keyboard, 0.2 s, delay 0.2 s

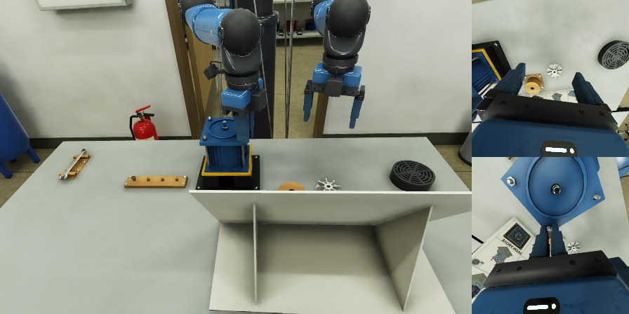R -1 360 526, 0 100 0, 49 0 87, 10. L 202 356 573, 0 100 0, 92 0 -38, 94. Camera 525, -4 63 78, 100 6 0

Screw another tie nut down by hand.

R> a1 s1 e11 x1
